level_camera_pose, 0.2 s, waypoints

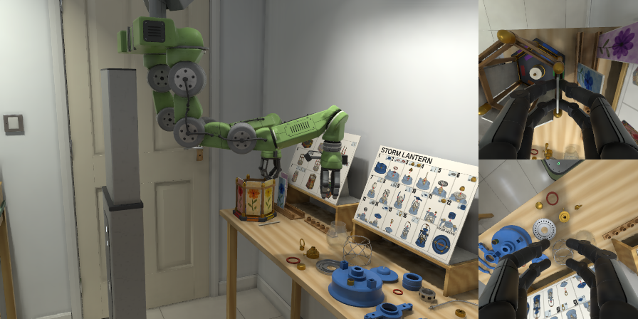R 312 380 1312, 0 100 3, 11 -3 99, 24, tips 19 -20 146, 18 20 146, -18 20 146, -18 -20 146. L 150 453 1813, -3 100 0, 93 3 36, 0, tips 19 6 146, 18 -8 146, -18 -7 146, -18 6 145. Base. Camera 1431, 0 20 98, 100 -2 0
R578595578500600503511497599024t500500500i500500500m500500500r500500500 L537613703497600500593503536000t500500500i500500500m500500500r500500500 B500500500

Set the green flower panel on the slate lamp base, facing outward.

R578595578500600502510498599024i500499500m500501500 L538613703497600500593503536005t500505500i500495500m500496500r500504500
